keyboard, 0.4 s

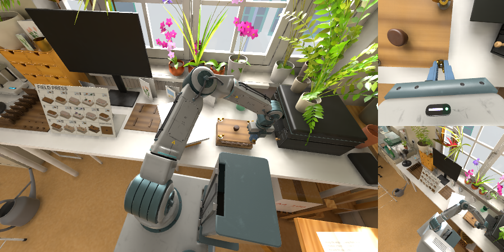R 354 684 435, -1 100 1, 100 1 -1, 14. Base. Head -80 53. Camera 773, 0 80 61, 100 0 0

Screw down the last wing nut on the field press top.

> a1 w1 e43 x14
